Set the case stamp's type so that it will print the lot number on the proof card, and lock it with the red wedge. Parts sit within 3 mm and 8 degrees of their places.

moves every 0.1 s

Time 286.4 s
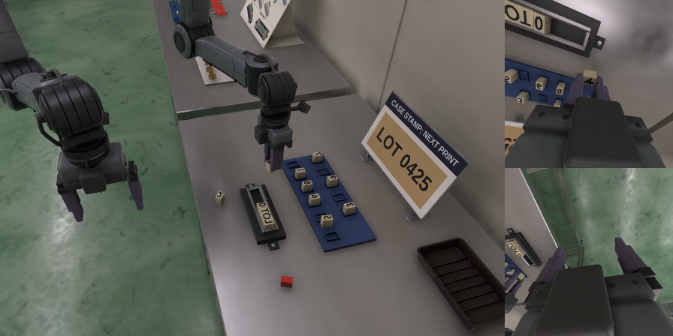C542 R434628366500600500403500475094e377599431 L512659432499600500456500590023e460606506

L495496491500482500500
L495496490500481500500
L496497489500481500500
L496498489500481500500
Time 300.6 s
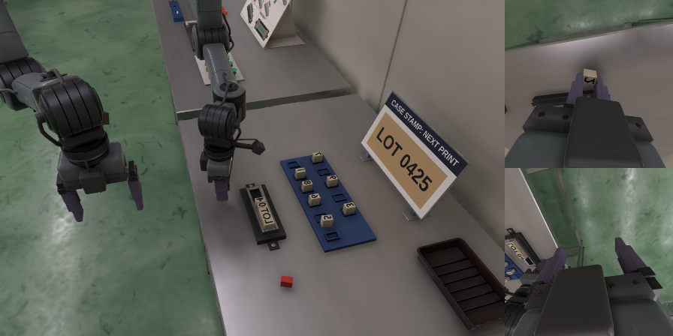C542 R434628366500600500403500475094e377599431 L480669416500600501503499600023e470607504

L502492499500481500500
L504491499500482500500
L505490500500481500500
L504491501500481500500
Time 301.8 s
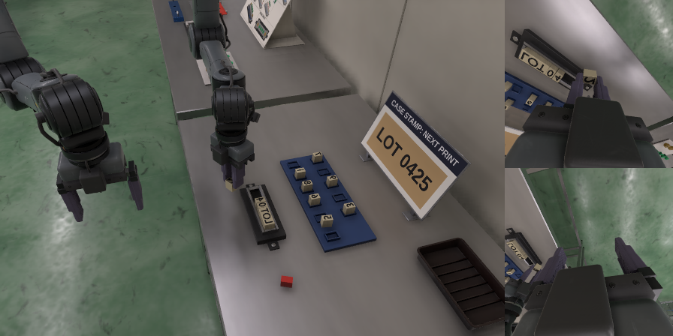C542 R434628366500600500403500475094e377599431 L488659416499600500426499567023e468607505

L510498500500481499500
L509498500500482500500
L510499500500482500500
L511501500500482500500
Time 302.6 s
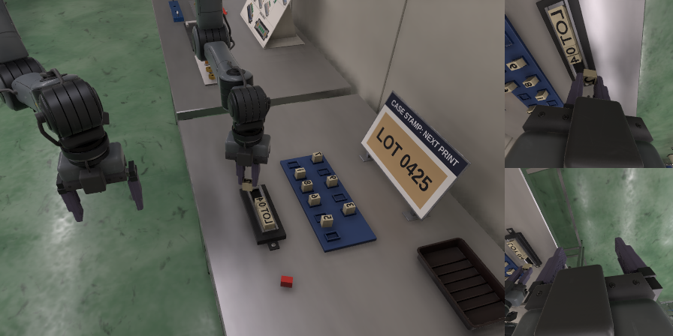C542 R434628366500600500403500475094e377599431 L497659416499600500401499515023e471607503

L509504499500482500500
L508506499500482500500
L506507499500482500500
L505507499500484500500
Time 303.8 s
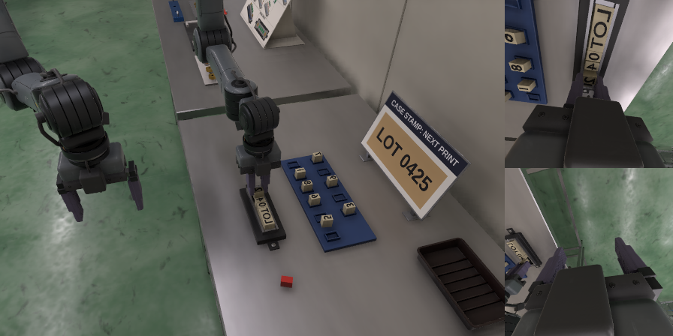C542 R434628366500600500403500475094e377599431 L502665415499600499404499473023e472608501

hold
L500500500
hold
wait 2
L499501499500500499500
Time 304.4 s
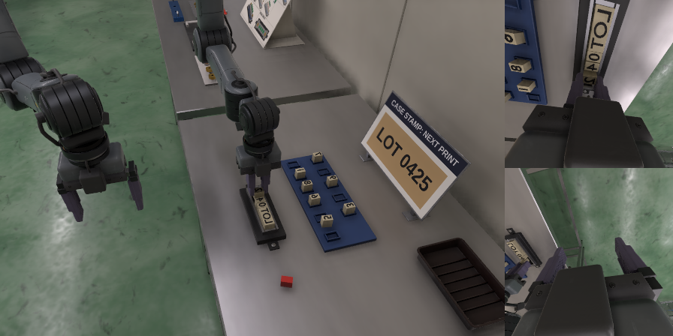C542 R434628366500600500403500475094e377599431 L502665415499600499404499473023e472608501

hold
L499502500
L500504500
L500505500
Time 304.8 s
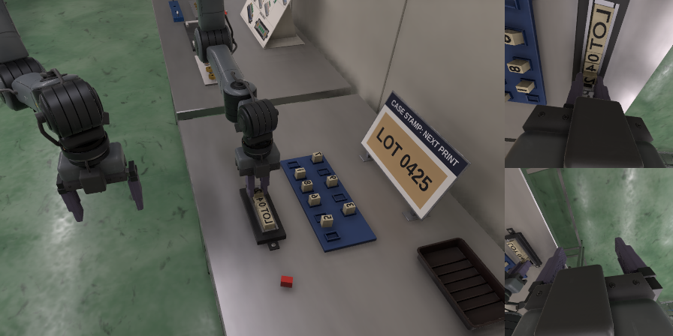C542 R434628366500600500403500475094e377599431 L502667415500600499404500473023e473608501

L500504500
L500503499
L500503499
L500502498
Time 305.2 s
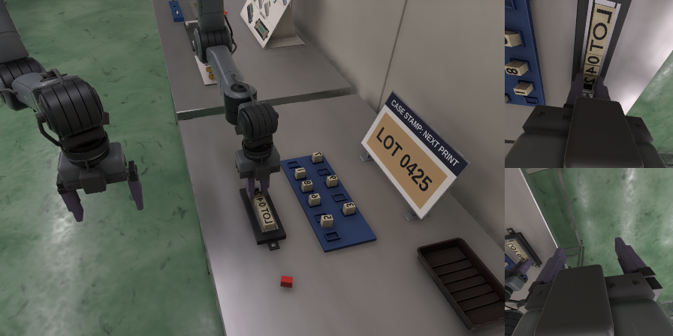C542 R434628366500600500403500475094e377599431 L502668415500600499404500473023e472608500

L501501498
L500500498
L500501498
hold
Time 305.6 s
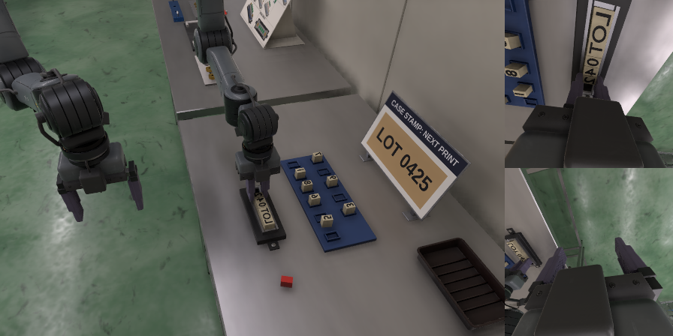C542 R434628366500600500403500475094e377599431 L502669414500600499404500473023e472608500

hold
L500501500
hold
L500500500
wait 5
L500500500500500500515
L500500500500500500511
hold
hold
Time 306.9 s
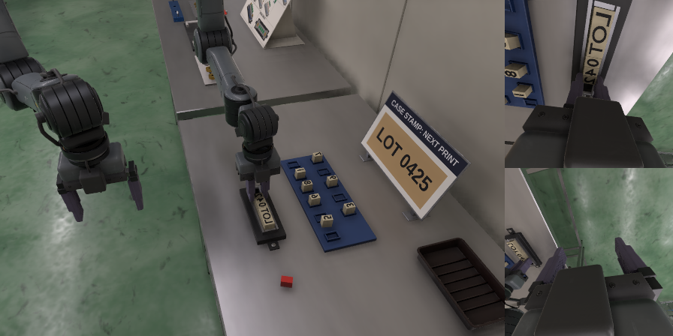C542 R434628366500600500403500475094e377599431 L502669414500600499404500473023e472608500

hold
hold
hold
L500499499
L500496499
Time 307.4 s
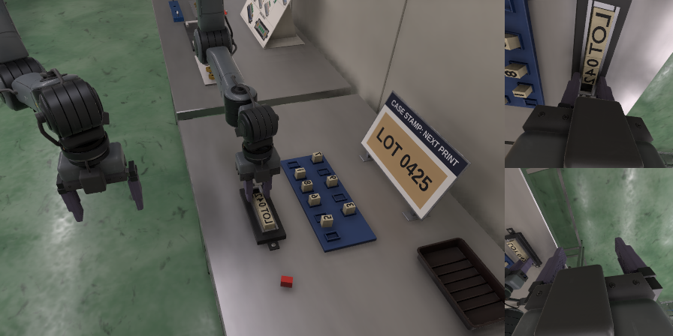C542 R434628366500600500403500475094e377599431 L502669414500600499404500473034e472608500

L500493500
L500491501
L500490501
L500490500
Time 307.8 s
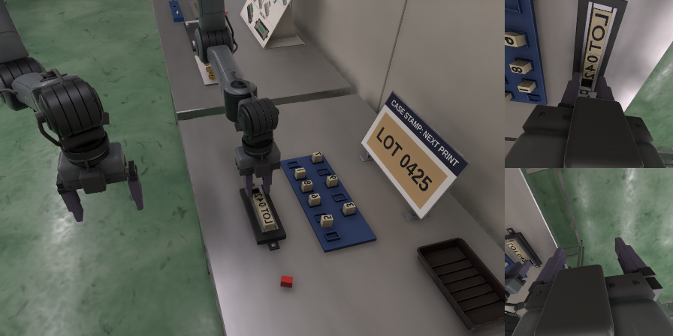C542 R434628366500600500403500475094e377599431 L502665414500600499404500473034e473608500

L500493500
hold
hold
L501500500
L503498499
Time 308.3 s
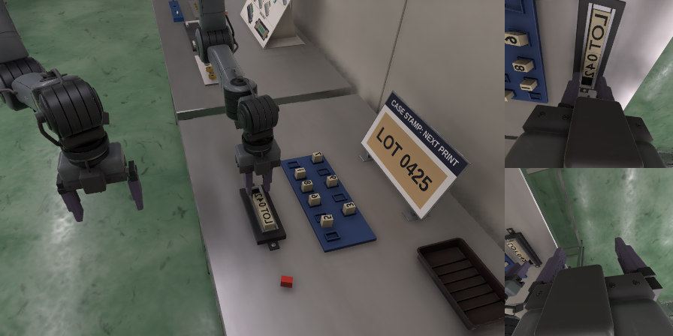C542 R434628366500600500403500475094e377599431 L502663414500600499404500473034e473608500

L507495497500501500505
L514493493500502500500
L521492489500503500503
L527494488501503500500
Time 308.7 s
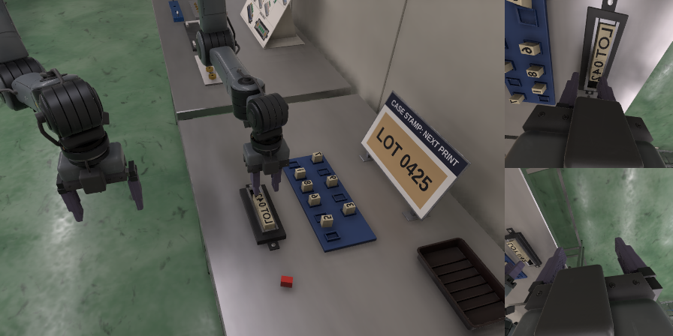C542 R434628366500600500403500475094e377599431 L507661412500600499403500475038e475608496

L531495488501503500500
L533495488500503500500
L533495487
L533497487500502500500
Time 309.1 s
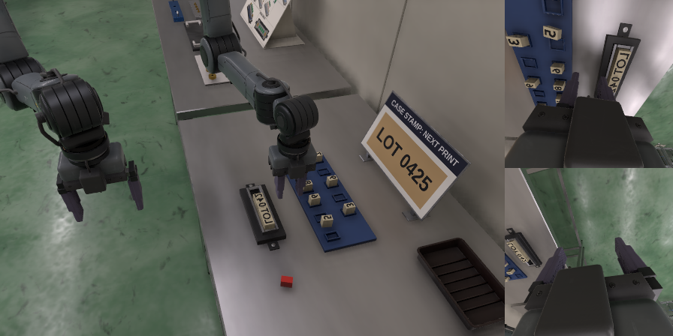C542 R434628366500600500403500475094e377599431 L521659406499600500402500480037e479608485

L533499487500503500503
L533502488500503499500
L532504488500503499504
L527508490500503500500
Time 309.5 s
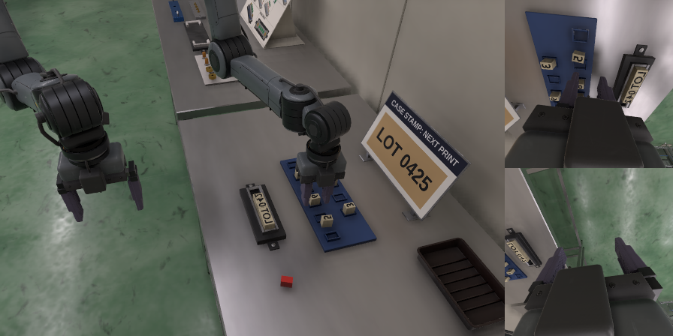C542 R434628366500600500403500475094e377599431 L537659400500600501401500484041e487605475

L520511492500502500500
L511511495500502500500
L504508498
L501504500
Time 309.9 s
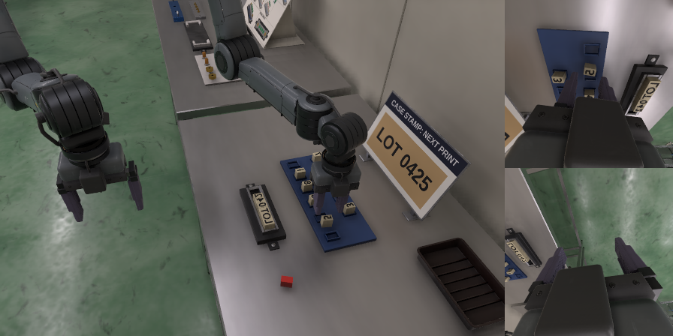C542 R434628366500600500403500475094e377599431 L543664398499600501401499488041e490603471

hold
L500500500
hold
L500501500500500500497
L500505500
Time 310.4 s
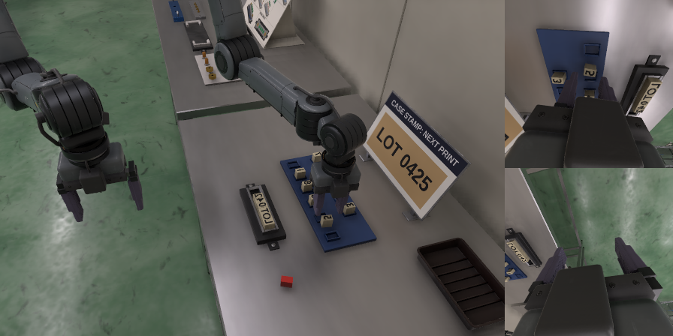C542 R434628366500600500403500475094e377599431 L543664398499600501401499487041e490603471

L499510499500500500504
L499511498
L499511499
L500509500
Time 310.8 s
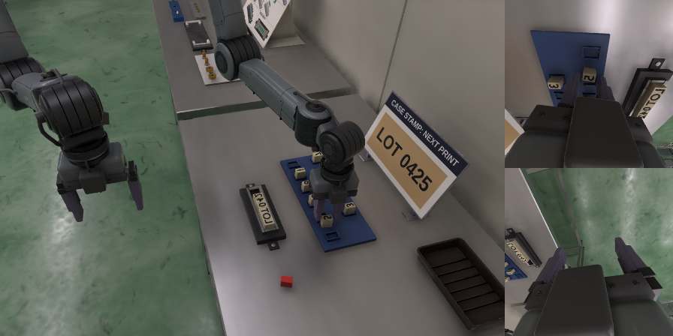C542 R434628366500600500403500475094e377599431 L543669397499600501401499487035e490603470

L499507501
hold
L500501500500500500503
L500500500500500500494
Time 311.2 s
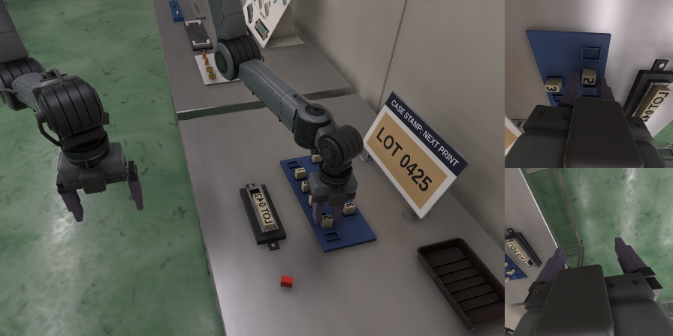C542 R434628366500600500403500475094e377599431 L542671397499600501401499487035e490603470

hold
L500500500500500500494
hold
L500500500500500500494
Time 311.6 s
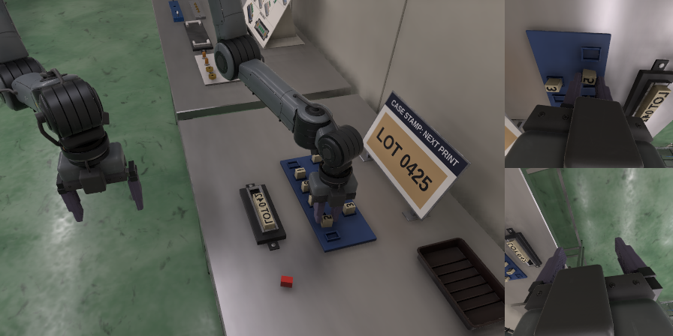C542 R434628366500600500403500475094e377599431 L542671397499600501401499487029e490603470

hold
L500500500500500500494
hold
L500500500500500500494
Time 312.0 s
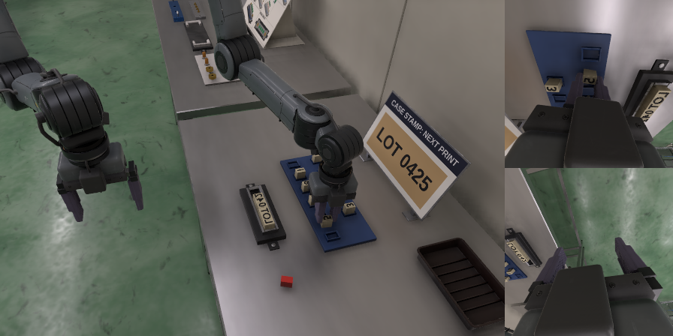C542 R434628366500600500403500475094e377599431 L542670397499600501401499487024e490603470

hold
L500500500500500500494
hold
hold
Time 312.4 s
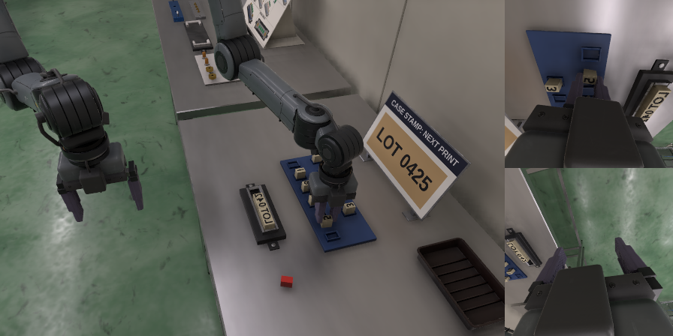C542 R434628366500600500403500475094e377599431 L542670397499600501401499487024e490603470

L500500500500500500494
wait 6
L501498500
L501496500
L501491500
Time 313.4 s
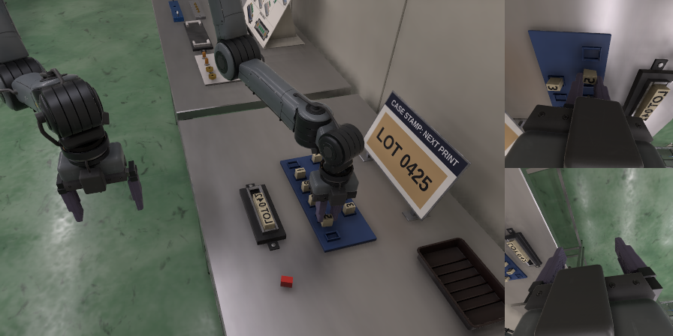C542 R434628366500600500403500475094e377599431 L543669397499600501401499487023e490603470

L500487501
L500483501
L500480501
L495480504500499500500
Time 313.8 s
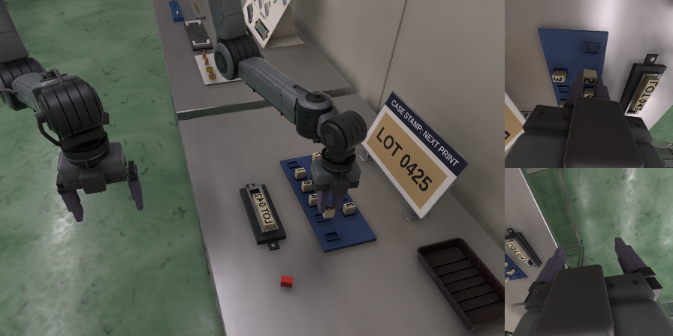C542 R434628366500600500403500475094e377599431 L543661398500600500401500487023e490604471

L487482508500498500500
L479488512500498500500
L476494514500498500500
L475497516500497500500
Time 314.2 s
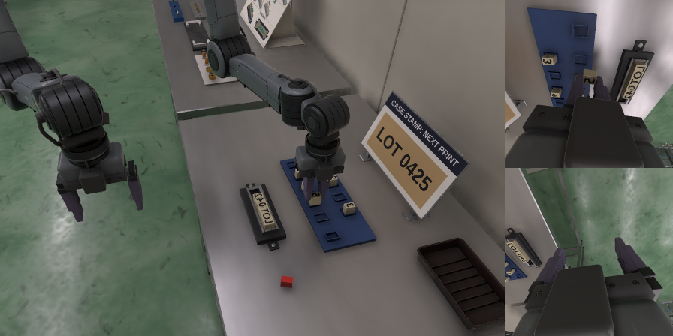C542 R434628366500600500403500475094e377599431 L533656403500600500401500484023e485606478

L475498517501497500500
L475500517501497500500
L475500516500497500500
L475501517500498501500
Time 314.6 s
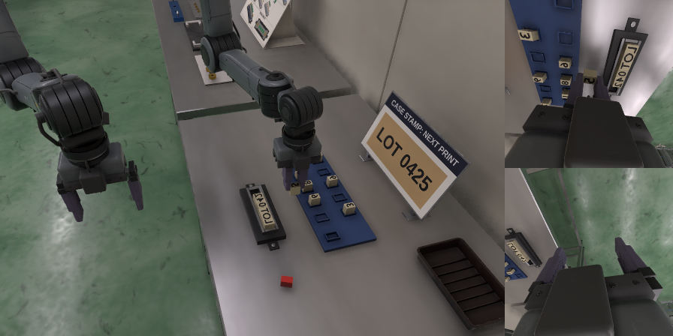C542 R434628366500600500403500475094e377599431 L522656411500600500402500479023e479608489

L475501516500498501500
L474501515500497500500
L474501515500497500500
L474503513500498500500
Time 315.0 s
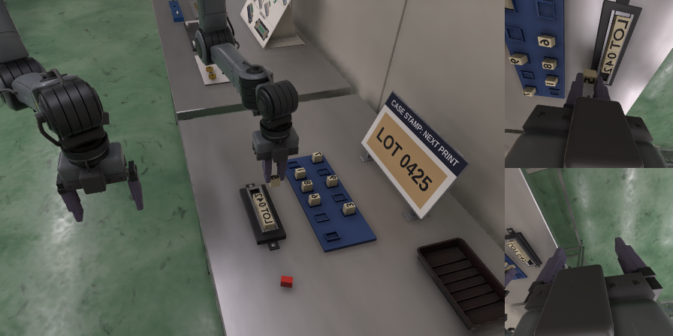C542 R434628366500600500403500475094e377599431 L511657418500600500403500475023e474608499

L474506510501498500500
L478511504
L485515499
L491515498
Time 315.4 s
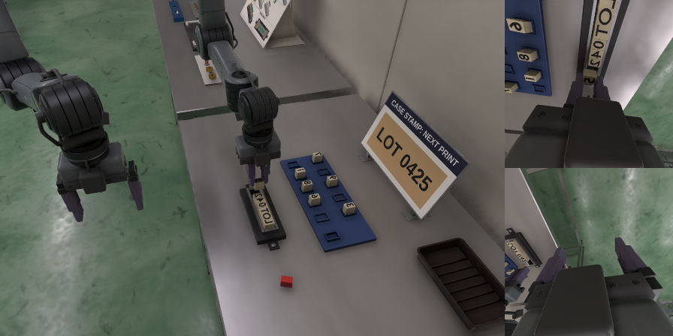C542 R434628366500600500403500475094e377599431 L503661419500600501403501474023e473607504

L495514499
L498510500
L500505500
L500502500
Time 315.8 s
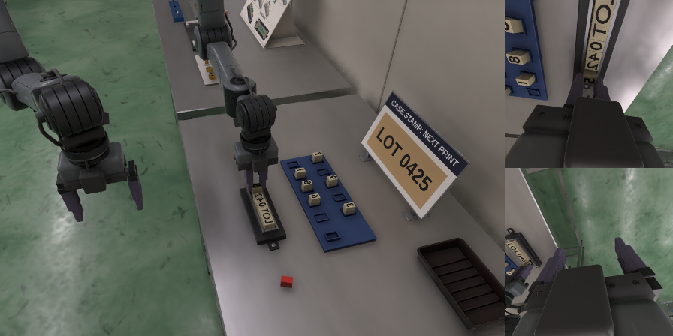C542 R434628366500600500403500475094e377599431 L501665419500600501403500474023e472607504

hold
hold
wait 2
L500500499499500501500
L500501498
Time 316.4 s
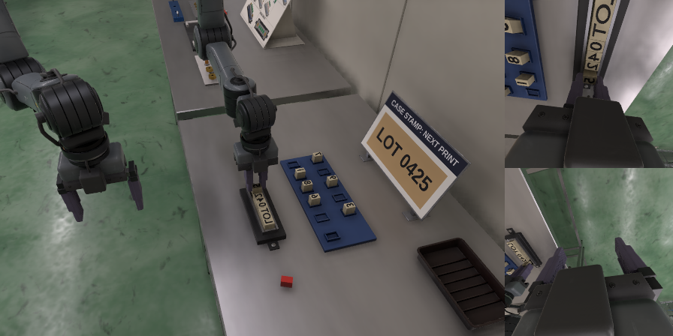C542 R434628366500600500403500475094e377599431 L501666419500600501403500474023e471607504

L500503498
L501504499
L501504499
L500504500
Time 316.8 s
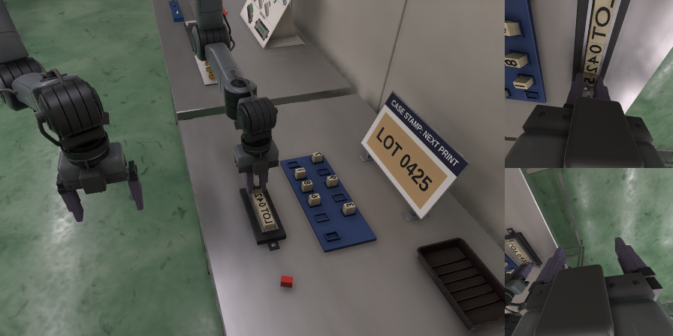C542 R434628366500600500403500475094e377599431 L501667418499600500403499474023e471607503

L500499501
hold
hold
hold
hold
